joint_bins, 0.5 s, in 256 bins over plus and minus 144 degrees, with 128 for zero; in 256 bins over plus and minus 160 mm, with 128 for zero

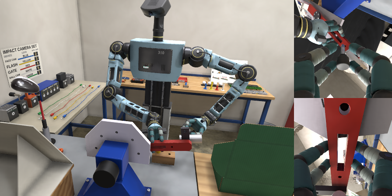R joints 33 3 -76 74 -66 -53 -73, 562 109 1025, 96 28 3, 0 10 -99, 33, tips 20 -26 130, 19 23 130, -19 21 129, -19 -29 131. L joints 39 81 -108 116 76 57 -89, 385 232 996, 85 -53 -2, 47 77 -44, 19, tips 19 17 131, 19 -18 131, -19 -18 131, -19 19 131. Torso joints 823. Base. Camera 1203 190 1513, -90 -19 -39, -22 97 4

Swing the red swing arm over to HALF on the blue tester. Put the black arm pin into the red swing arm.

128 128 128 127 128 128 126 41 128 128 128 128 128 128 128 128 128 128 128 128 123 122 129 132 145 145 146 43 128 128 128 128 128 128 128 129 128 128 127 127 128 128 128 128
